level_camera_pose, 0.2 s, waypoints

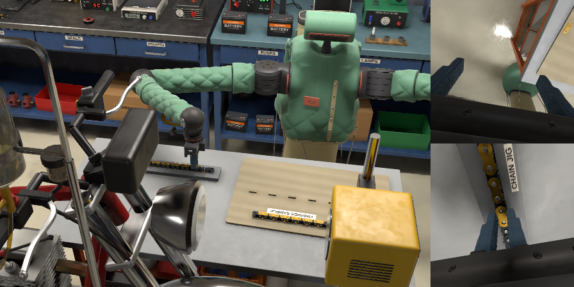R -94 1294 1579, 0 100 0, 18 0 98, 15. L 807 1063 1406, 0 100 0, -99 0 12, 110. Base. Camera 1342, -1 60 80, 100 1 0
R477823645500600500518500598015 L702766602500600500401500512110 B500500500

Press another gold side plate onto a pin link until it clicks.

R477822645500600500518500598000
